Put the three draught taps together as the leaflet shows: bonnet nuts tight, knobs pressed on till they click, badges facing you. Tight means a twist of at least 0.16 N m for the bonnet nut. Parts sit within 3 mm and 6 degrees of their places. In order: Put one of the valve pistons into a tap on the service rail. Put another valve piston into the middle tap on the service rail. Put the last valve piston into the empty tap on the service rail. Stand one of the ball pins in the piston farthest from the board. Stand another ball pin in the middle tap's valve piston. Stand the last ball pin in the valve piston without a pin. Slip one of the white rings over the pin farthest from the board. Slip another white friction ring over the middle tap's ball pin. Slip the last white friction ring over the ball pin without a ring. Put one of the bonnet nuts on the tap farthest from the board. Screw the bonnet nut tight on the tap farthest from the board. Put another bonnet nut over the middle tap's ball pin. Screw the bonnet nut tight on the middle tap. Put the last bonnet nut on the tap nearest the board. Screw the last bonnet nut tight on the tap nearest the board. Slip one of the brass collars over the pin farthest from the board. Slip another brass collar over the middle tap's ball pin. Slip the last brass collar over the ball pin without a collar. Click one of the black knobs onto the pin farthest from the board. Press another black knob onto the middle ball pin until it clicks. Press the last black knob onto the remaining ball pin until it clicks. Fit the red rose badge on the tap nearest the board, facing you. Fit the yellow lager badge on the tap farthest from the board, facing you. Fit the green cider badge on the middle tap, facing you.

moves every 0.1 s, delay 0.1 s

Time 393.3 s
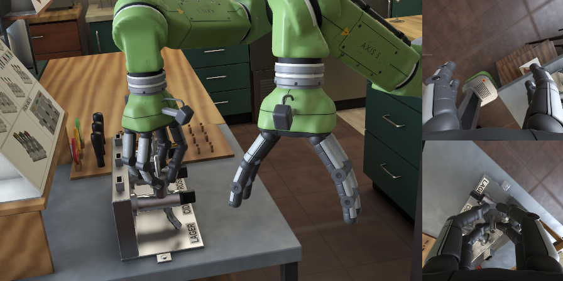C522 R472591444499600500427499432010t519488645i518514646m482508644r482494644e529531498 L522581397492598482408500539126t518574647i518426647m482426647r482574647e586554444

R503496503499548499500t500499500i500501500m500501500r500499500
R503497502500529500500i500501500m500501500r500499500
Rt499499500i500501500m500502500r500497500
Rt499499499i500502500m500502500r500497500
Rt499495500i500505500m500507500r500490501
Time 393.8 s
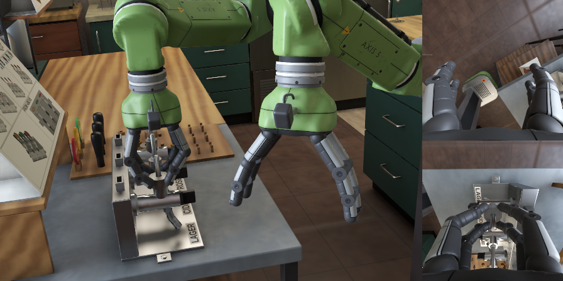C522 R472591444499600500402499481017t519485646i518518646m482512645r482493644e529531498 L522581397492598482408500539126t518574647i518426647m482426647r482574647e586554444

Rt500493500i500505500m500509501r500485502
Rt500493501r500484502
Rt500498500i500501500m500504501r500492501
Rt500500501i500499500m500502501r500499501
hold
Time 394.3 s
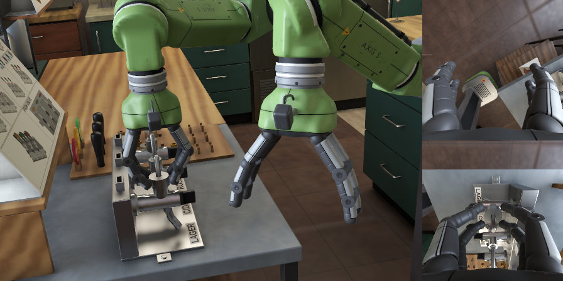C522 R473591444500600500402499481028t519479646i518522646m482520646r482477646e529531498 L522581397492598482408500539126t518574647i518426647m482426647r482574647e586554444

R501499502500490500500
R501499502500469500500
R501498502500453500500
R501499502500448500500
R501499501500447500500
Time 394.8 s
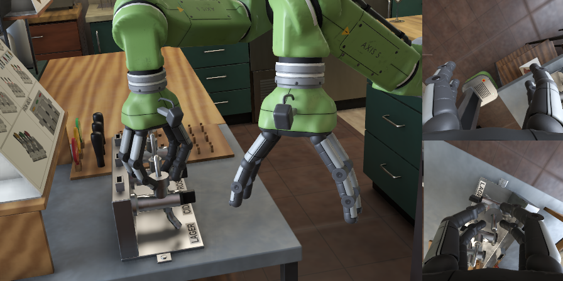C522 R472591444500600500431500428026t519479647i518521646m482521646r482479647e529530498 L522581397492598482408500539126t518574647i518426647m482426647r482574647e586554444

R502499501500447501500
R502499501500447501500
R501499502500447500500
R501499502500447500500
R501499502500447500500
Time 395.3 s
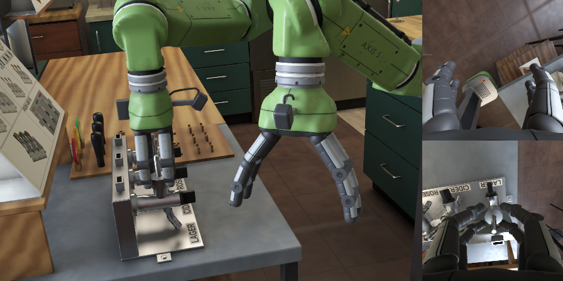C522 R472591444500600499525499403026t519479647i518521646m482521646r482479647e529530498 L522581397492598482408500539126t518574647i518426647m482426647r482574647e586554444

R501499501500447500500
R501498501500447501500
R502499502500447501500
R502500502500447501500
R501499502500447500500
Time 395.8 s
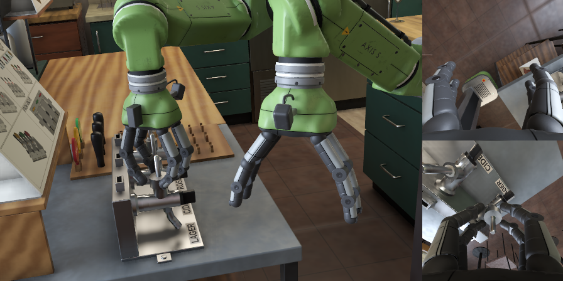C522 R473591444500600499596500470026t519479647i518521646m482521646r482479647e529529498 L522581397492598482408500539126t518574647i518426647m482426647r482574647e586554444

R501498501500447500500
R501499501500447501500
R501499501500447501500
R502499502500448500500
R502499502500448500500
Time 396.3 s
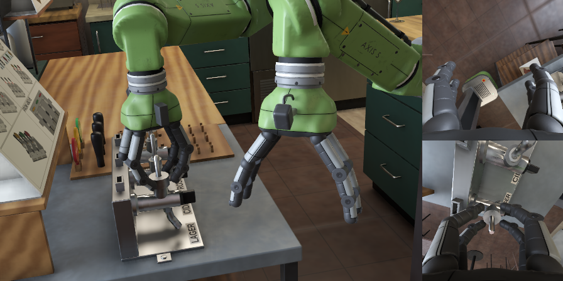C522 R473591444500600499576500565026t519479647i518521646m482521646r482479647e529526498 L522581397492598482408500539126t518574647i518426647m482426647r482574647e586554444

R501500502500447501500
R501499501500447501500
R501499501500447501500
R501499501500447500500
R502499502500447500500
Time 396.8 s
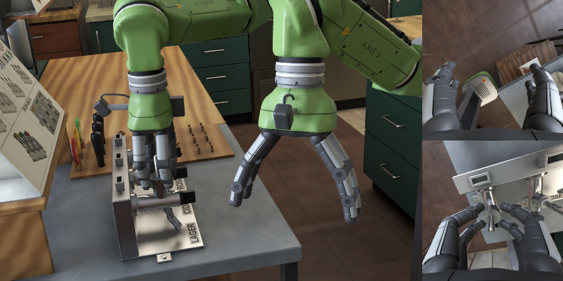C522 R473591444500600500485500599026t519479647i518521646m482521646r482479647e529523498 L522581397492598482408500539126t518574647i518426647m482426647r482574647e586554444

R501498502499447501500
R501499502500447500500
R501499502500447500500
R501499501500447501500t500506500i500495500m500496500r500505500
R502500501500447501500
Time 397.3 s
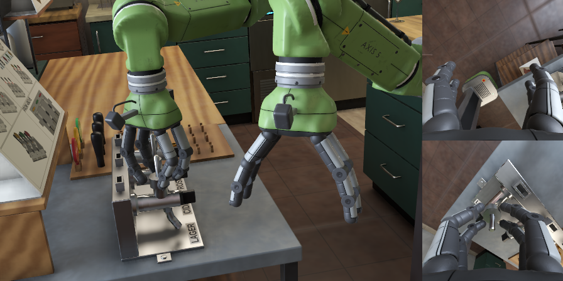C522 R472591444500600500408500539024t519480647i518520646m482520646r482480647e529520498 L522581397492598482408500539126t518574647i518426647m482426647r482574647e586554444

R501499501500458500500t500506500i500495500m500496500r500506500
R501499502500479500500t500504500i500495500m500496500r500505500
R501499502500494500500t500504498i500495498m500495498r500506498
Rt500514493i500480491m500481492r500520491
Rt500516492i500477489m500479490r500521489
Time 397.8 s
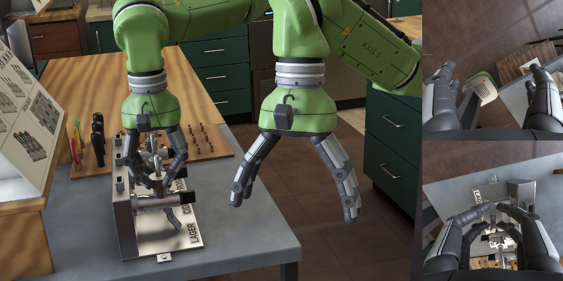C522 R473591444500600500400500500011t519487646i518514646m482512645r482490645e528518498 L522581397492598482408500539126t518574647i518426647m482426647r482574647e586554444

R501498502500511500500t499509496i500487494m500491496r500509496
R501497502499532500500t499510496i500485494m500491496r500509496
R501497502499547500500t499512494i500483492r500511495
R501498502500552500500t499514494i500481491m500493497
R501498502500553500500t499515493m500491496r500513493
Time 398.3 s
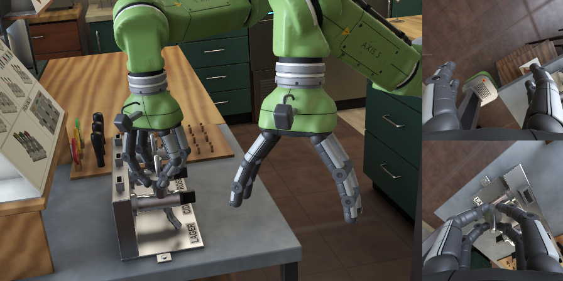C522 R473591444500600499419501558010t519488646i518513645m482507643r482492644e529522498 L522581397492598482408500539126t518574647i518426647m482426647r482574647e586554444

R500497502500554500500t500516492i500478489m500489495r500515492
R500497503500554500500t500517492m500488495r500516492
R500497503500554500500t499516492m500489495r500515492
R500497503500554500500m500491496
R500497503500553500500t499515493i500480490m500489494r500514493
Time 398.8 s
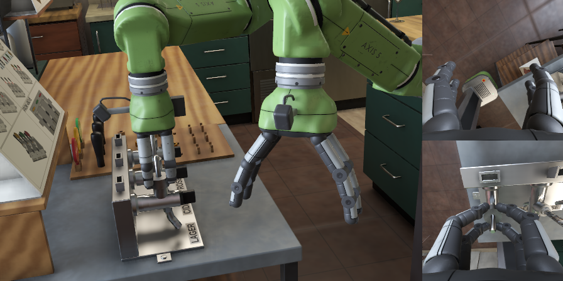C522 R473591444500600499507501600009t519488646i518513645m482505642r482492644e529525498 L522581397492598482408500539126t518574647i518426647m482426647r482574647e586554444

R500497504500553500500t499514494i500481491m500491495r500513494
R501497504500554500500r500512494
R501497504500554500500t499513494i500482492m500493496
R501497505500554500500i500483492r500511494
R501497505500553500500t499512495i500484493m500494497r500511495
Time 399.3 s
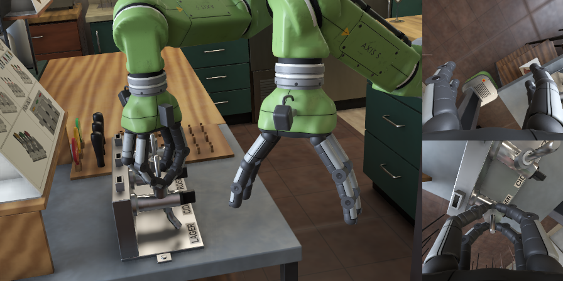C522 R473591443500600499588501547009t519487646i518512645m482504642r482492644e529528498 L522581397492598482408500539126t518574647i518426647m482426647r482574647e586554444

R501497505500553500500r500510495
R502497505500554500500
R502497505500554499500
R502497505500554499500t500511495i500486493m500495497r500509496
R503497505500554500500i500486494r500508497
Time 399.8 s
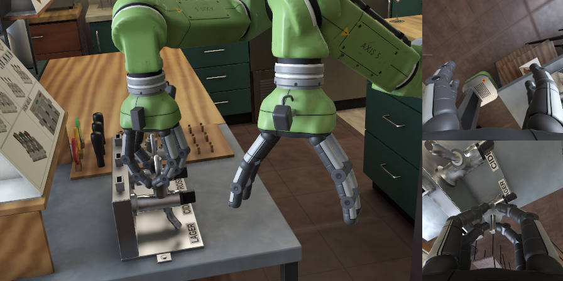C522 R472591443500600499587500450010t519488646i518513646m482505643r482492644e529529498 L522581397492598482408500539126t518574647i518426647m482426647r482574647e586554444

R504497504500554500500m500495497r500507497
R504497504500553499500t499509496i500486494
R504497503500553499500r500506497
R504497503500554499500
R504497503500554499500
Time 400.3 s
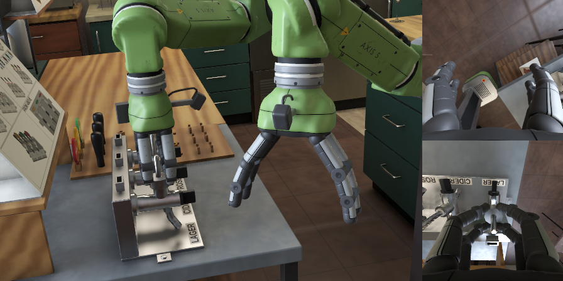C522 R472591444499600499503499400010t519488646i518514646m482506643r482492644e529530498 L522581397492598482408500539126t518574647i518426647m482426647r482574647e586554444

R503497502500553499500
R503497502499553499500m500493496
R503497502499553500500
R502497501500553500500t500505498i500491497m500496498r500503499
R502497501500553499500t500501500i500499500m500499500r500501500
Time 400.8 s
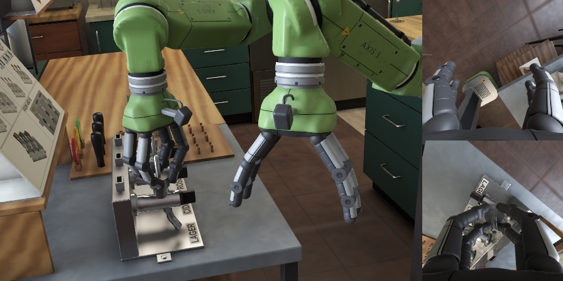C522 R472592444499600500417499444010t519488646i518514646m482506642r482492644e529531498 L522581397492598482408500539126t518574647i518426647m482426647r482574647e586554444

R502497501499543499500t500499500i500501500m500501500r500499500
R501497501499522500500t500499500i500501500m500502501r500498500
R501498501500506500500t500499499i500501499m500502500r500498500
Rt500499499i500502499m500503500r500497500
Rt499495500i500505500m500509501r500492501
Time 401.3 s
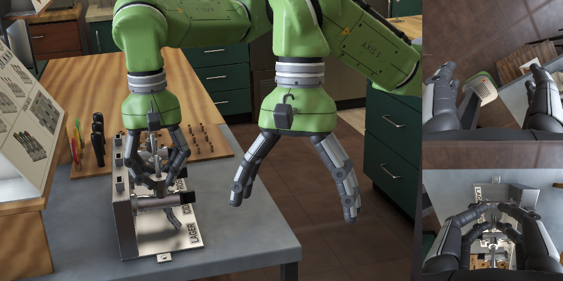C522 R472591444500600500402500481017t519484646i518518646m482508643r482489644e529530498 L522581397492598482408500539126t518574647i518426647m482426647r482574647e586554444

Rt499494500i500506500m500513502r500491501
Rm500514503r500493501
Rt500499500i500501500r500496501
Ri500499500m500502501
R502499502500499500500r500498501
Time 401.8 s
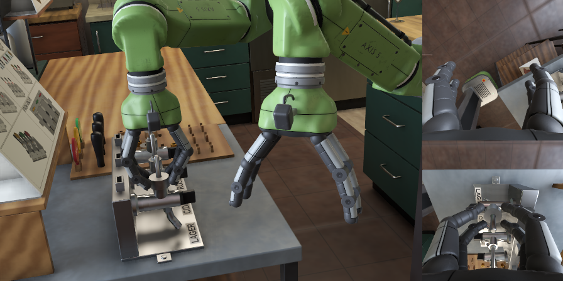C522 R472591444500600500402500481027t518479646i518522646m482523646r482480646e529530498 L522581397492598482408500539126t518574647i518426647m482426647r482574647e586554444

R501499502500482500500m500498500
R501499502500460501500
R501499502500450501500
R502500502500447500500
R501499501500447500500
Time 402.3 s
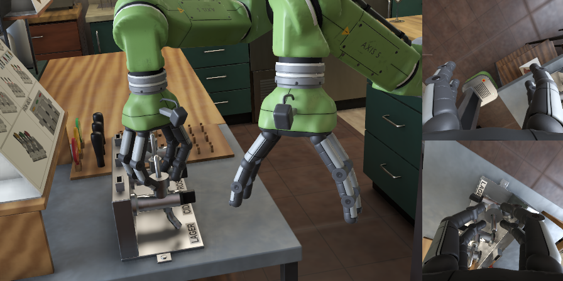C522 R473591444500600500437500422026t518479646i518522646m482521646r482479647e529530498 L522581397492598482408500539126t518574647i518426647m482426647r482574647e586554444

R501499501500447500500
R501499502500447500500
R501499502500447501500
R502499502500447501500
R502499501500447500500
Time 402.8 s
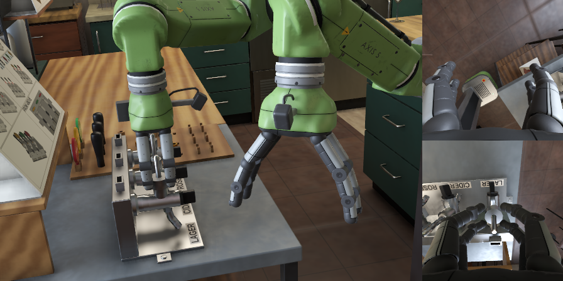C522 R472591444500600499533500406026t518479646i518522646m482521646r482479647e529530498 L522581397492598482408500539126t518574647i518426647m482426647r482574647e586554444

R501499501500447500500
R501499502500447501500
R501499502500447501500
R501499502500447500500
R501499501500447500500
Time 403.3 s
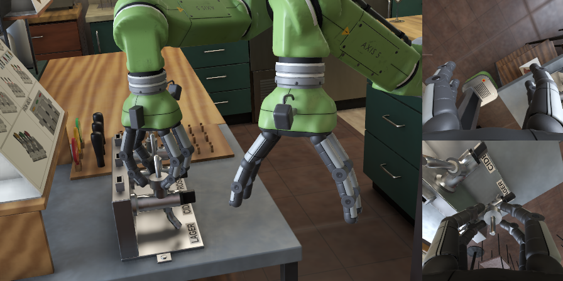C522 R473591444500600499595500469026t518479646i518522646m482521646r482479647e529529498 L522581397492598482408500539126t518574647i518426647m482426647r482574647e586554444

R502499501500448501500
R502499501500447501500
R501499502500447501500
R501499502500447501500
R502500502500447500500
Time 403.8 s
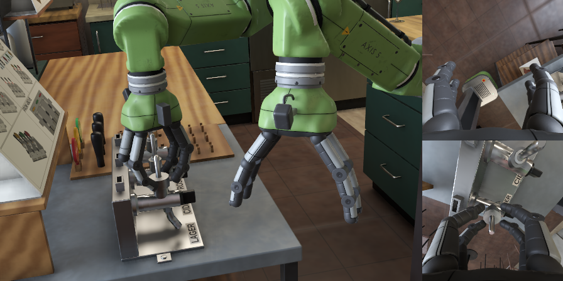C522 R473591444500600499570501571026t518479646i518522646m482521646r482479647e529527498 L522581397492598482408500539126t518574647i518426647m482426647r482574647e586554444

R501498501500447500500
R500498501500447501500
R501499501500447501500
R502500502500448500500e499497500
R502499502500447500500
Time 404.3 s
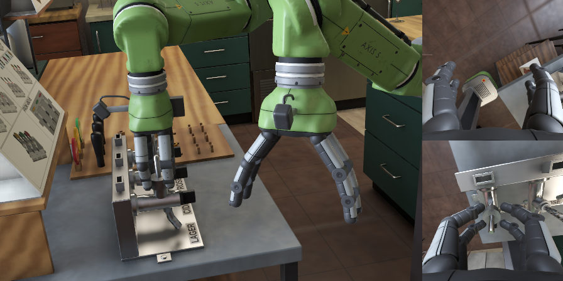C522 R473591444500600500476500597026t518479646i518522646m482521646r482479647e529524498 L522581397492598482408500539126t518574647i518426647m482426647r482574647e586554444

R501499502500447501500
R501499501500447501500
R502499501500447500500t500501500r500502500
R501499502500447500500t500504500i500496500m500496500r500505500
R501499502500449500500r500505500
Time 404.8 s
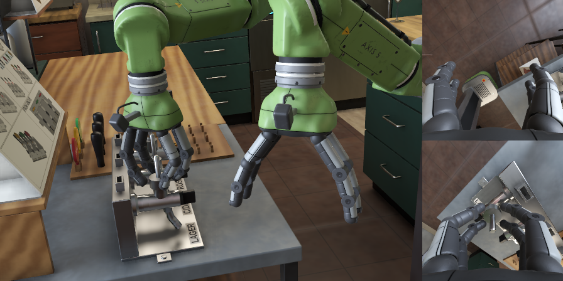C522 R473591444500600500405500531024t518481646i518521646m482521646r482481647e529521498 L522581397492598482408500539126t518574647i518426647m482426647r482574647e586554444

R501499502500466500500t500504500i500496500m500496500r500505500
R501498501500487500500t500501500i500496500m500496500r500504500
R501499502t500499500i500496500m500496500
Rt500502499i500497499m500498499r500504498
Rt500511496i500486494m500487494r500515493
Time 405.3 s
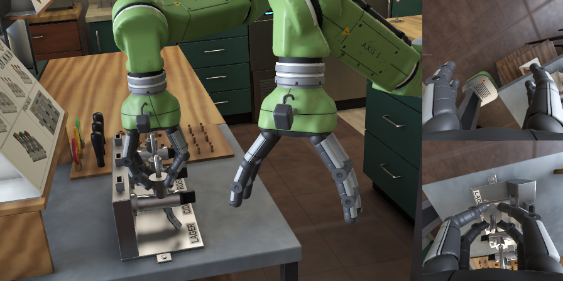C522 R472591444500600500400500501018t518483646i518517647m482515646r482487646e528519498 L522581397492598482408500539126t518574647i518426647m482426647r482574647e586554444

Rt500516494i500481492m500482492r500520491
R502499502500508500500i500479491m500484493r500517492
R502498502500529500500t499514493i500476488m500483491r500518490
R502498502499546500500t499515492i500475487m500482490r500519489
R502498502499553500500t499516492i500474486m500481490r500520488
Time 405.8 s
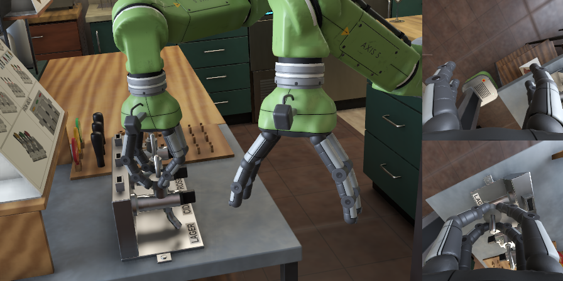C522 R472592444500600499408500539009t520489644i518514645m482507643r482494643e529521498 L522581397492598482408500539126t518574647i518426647m482426647r482574647e586554444

R502498502500553500500t499517491i500472485m500479488r500522486
R501498502500553500500t498518491i500471484m500478487r500524485
R501498501500553500500t498517491i500472485m500480488r500522486
R501498501500553500500t498516492i500474486m500482490r500521488
R501498501500553500500t498515492i500476487m500484491r500519489
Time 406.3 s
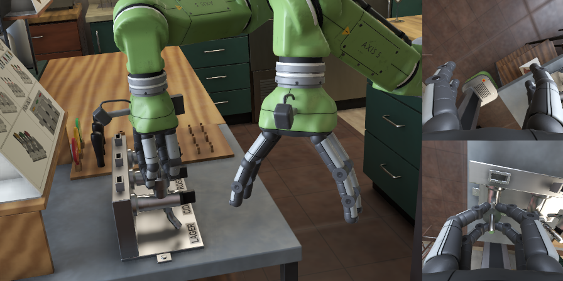C522 R473592444500600500484500599007t520489644i518512645m482506642r482495643e529525498 L522581397492598482408500539126t518574647i518426647m482426647r482574647e586554444

R500498502500553500500t498514493i500477489m500485492
R500498502500553500500i500478489r500517490
R500498503500553500500m500486492
R500498503500553500500t498513493
R500497503500554500500
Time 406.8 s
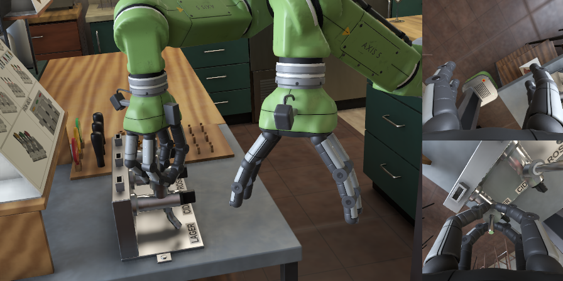C522 R473592444500600499576500566008t520489644i518512645m482506642r482495643e529527498 L522581397492598482408500539126t518574647i518426647m482426647r482574647e586554444

R500497504500553500500
R500497504500553500500t498515493m500485492r500518490
R500497505500554500500
R500497505500554500500
R501498505500553500500
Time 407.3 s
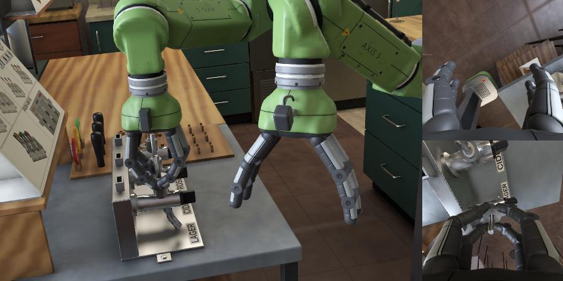C522 R473592443500600499595500470008t520489644i518513645m482506643r482496643e529529498 L522581397492598482408500539126t518574647i518426647m482426647r482574647e586554444

R501497506500553500500t498514493i501478489m501485492r501516490
R502497506500553499500t498513494i501479490m501486493r501515491
R502498505500553499500t498512494i501480490m501487493r501514491
R503498505500554499500i501481490m501487493r501513492
R503497505500554500500t498511495i501481491m501488494r501512493
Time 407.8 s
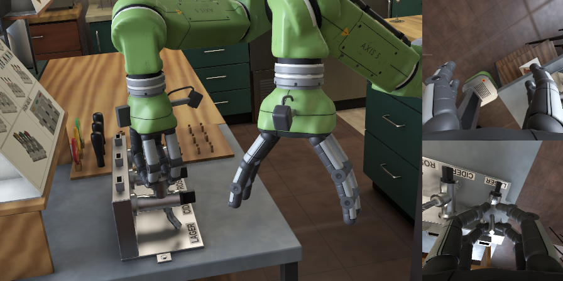C522 R472592443500600499525500403008t520490644i518514645m482507643r482496643e529530498 L522581397492598482408500539126t518574647i518426647m482426647r482574647e586554444

R504498505500553500500i501480491m501487494r501512493
R504498504500553499500
R504498503499553499500i501480491m501487493r501511494
R504498503499553500500t498510495i501481491m501487493r501510494
R504497503500553500500t499506497i501488495m501492496r501506496
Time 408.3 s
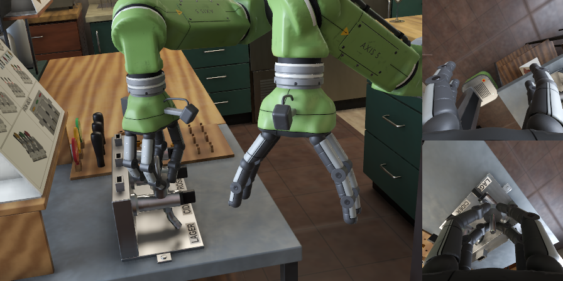C522 R472592444499600499431499428009t520490644i518514645m482507643r482497643e529531498 L522581397492598482408500539126t518574647i518426647m482426647r482574647e586554444

R503497502500553499500t500501499i500498499m500499499r500501499
R503497502500545499500t500499500i500501500m500501500r500499500
R503498502500524500500t500499500i500501500m500501500r500499500
R503498501500507500500t499499500i500501500m500501500r500498500
Rt499498500i500502500m500502500r500497500
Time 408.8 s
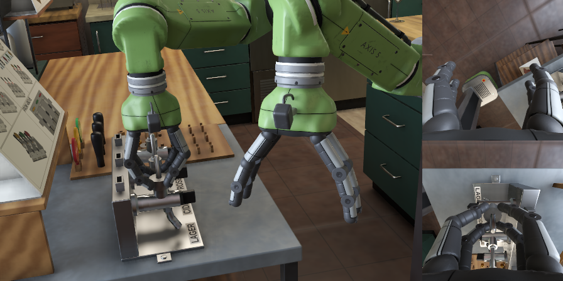C522 R472592444500600500402500481014t521487645i518517646m482510644r482496643e529531498 L522581397492598482408500539126t518574647i518426647m482426647r482574647e586554444

R502499501t499494500i500505500m500507501r500488502
Rt499492501i500506500m500510502r500483503
Rt499493501i500504500r500481503
Rt499498501i500500501r500489502
Rm500502501r500498502
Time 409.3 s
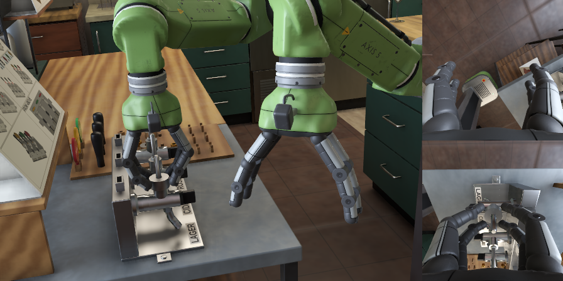C522 R473591444500600500402500481029t519478646i518523646m482520646r482477646e529531498 L522581397492598482408500539126t518574647i518426647m482426647r482574647e586554444

Rr500502501
Ri500499500
R501499502499499500500
R501499502499484500500
R501499501500463501500
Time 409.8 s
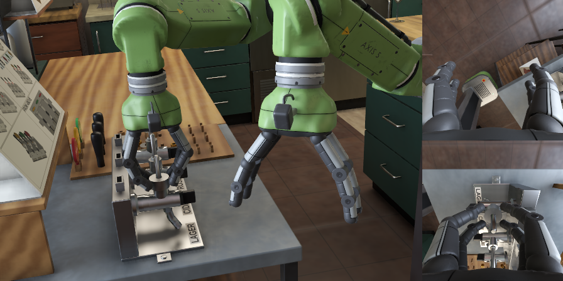C522 R472591444500600499404500471026t519479646i518521647m482521646r482478647e529531498 L522581397492598482408500539126t518574647i518426647m482426647r482574647e586554444

R501499501500450501500
R502499502500447500500
R501499502500447500500
R501499501500447501500
R501499501500447501500
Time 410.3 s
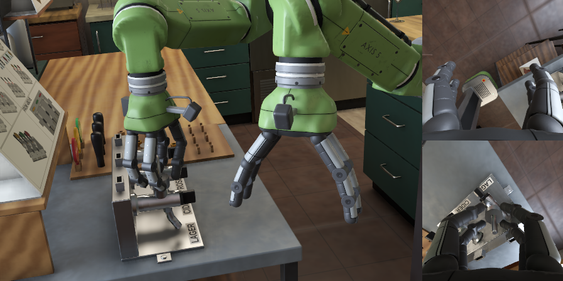C522 R472591444500600499471499404026t519479646i518521647m482521646r482479647e529530498 L522581397492598482408500539126t518574647i518426647m482426647r482574647e586554444

R502499502500447500500
R501498502500447500500
R501500502500447501500
R501499501500447501500
R502499501501447501500
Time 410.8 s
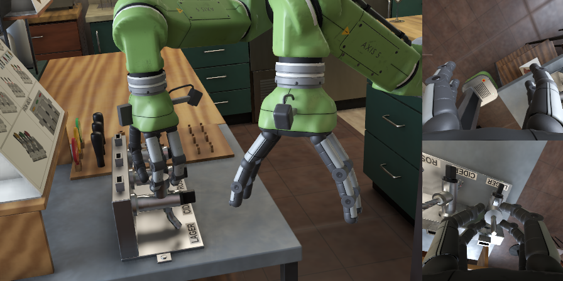C522 R472592444500600499566499425026t519479646i518521647m482521646r482479647e529529498 L522581397492598482408500539126t518574647i518426647m482426647r482574647e586554444

R501498501500447501500
R502499502500447500500
R501499502500447500500
R501499502500447501500
R501499502500447501500
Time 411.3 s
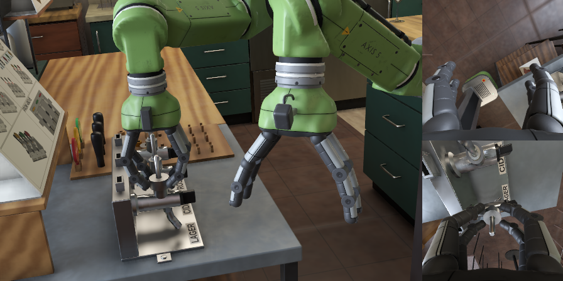C522 R472591444500600499599500517026t519479646i518521647m482521646r482479647e529528498 L522581397492598482408500539126t518574647i518426647m482426647r482574647e586554444

R502500501500447500500
R502499501500447500500
R501498501500447501500
R501499502500447501500
R501500502500447501500
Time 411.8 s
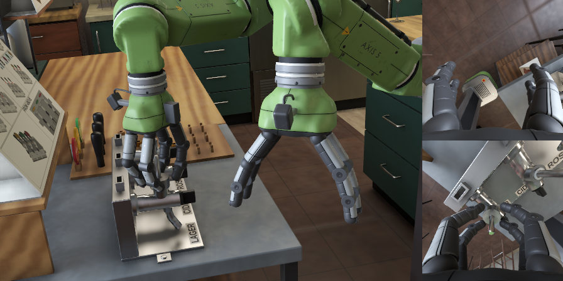C522 R473592444500600500538500593026t519479646i518521647m482521646r482479647e529526498 L522581397492598482408500539126t518574647i518426647m482426647r482574647e586554444

R501499502500447500500
R502499501500447500500
R501498501500447501500e499497500
R501499502500447500500
R501499501500447500500
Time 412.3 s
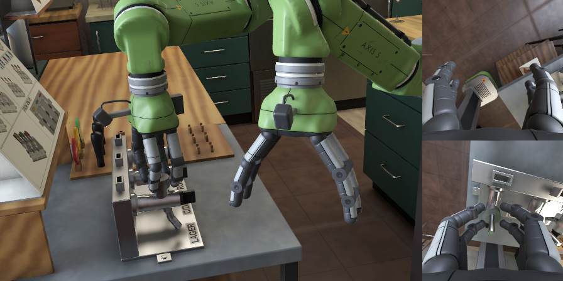C522 R473592444500600500441500581026t519479646i518521647m482521646r482479647e529523498 L522581397492598482408500539126t518574647i518426647m482426647r482574647e586554444

R501499502500447500500i500498500m500499500r500502500
R501499502500447500500t500504500i500494500m500495500r500506500
R501499501499448500500
R502499501499463501500t500504500i500494500m500495500r500506500
R502499502500485501500t500504500m500496500
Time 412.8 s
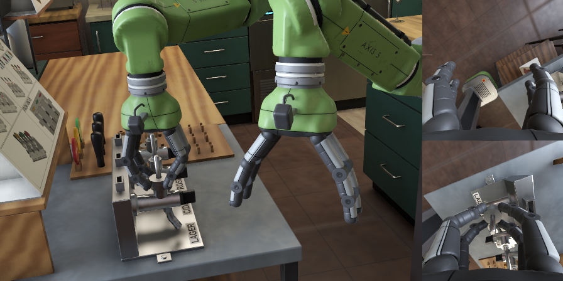C522 R472592444500600499400500503017t519483646i518516647m482516646r482484647e529520498 L522581397492598482408500539126t518574647i518426647m482426647r482574647e586554444

R502499502500497500500t500504499i500493497m500494498r500507497
Rt500512495i500480491m500482492r500519491
R501500502500501500500t500512494i500478489m500481491r500519490
R501499502500516500500t500512495i500479490r500516493
R502498502500536500500t499515493i500474487m500480490r500520490
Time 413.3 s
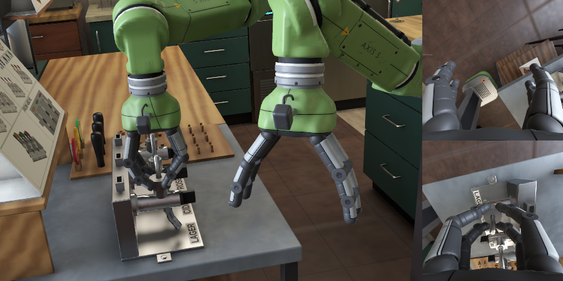C522 R473592444500600499400500510010t519487645i518512646m482506643r482492644e529520498 L522581397492598482408500539126t518574647i518426647m482426647r482574647e586554444

R501498502500546500500t499518491i500471484m500483491r500522488
R501498502500549500500t499520489i500467481m500483491r500525485
R501498502499550500500t499523487i500464477m500480488r500529482
R501498502499550500500t499525485i500461473m500476485r500532478
R500498503499550500500
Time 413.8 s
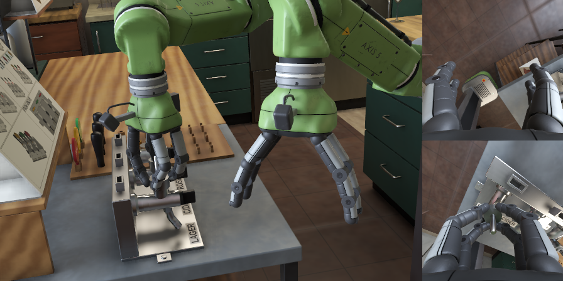C522 R473592444500600500447500585008t519488645i518512646m482504642r482492644e529524498 L522581397492598482408500539126t518574647i518426647m482426647r482574647e586554444

R500498503499550500500t499525485m500477485r500533478
R500498503500549500500r500533477
R500498503500549500500
R500498504499550500500
R500498504499550500500
